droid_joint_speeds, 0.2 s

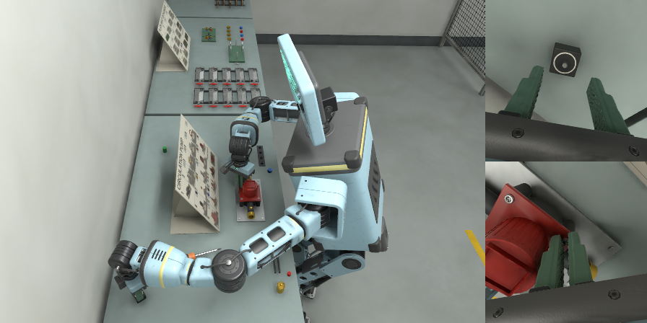R joints 99 14 -82 110 -98 97 22, 365 11 65, -8 4 -100, 95 -29 -9, 7. L joints 104 60 -79 57 85 -89 52, 550 573 64, -1 0 -100, -82 57 0, 50. Torso joints 428. Base. Camera 88 1047 1260, 18 -69 -70, -95 -30 4

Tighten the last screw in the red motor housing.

[-0.07, 0.00, 0.07, 0.00, -0.04, 0.06, 2.16, 1.00, 0.00, 0.00, 0.00, 0.00, 0.00, 0.00, 0.00, 0.55, 0.001, 0.000, 0.000, 0.00]
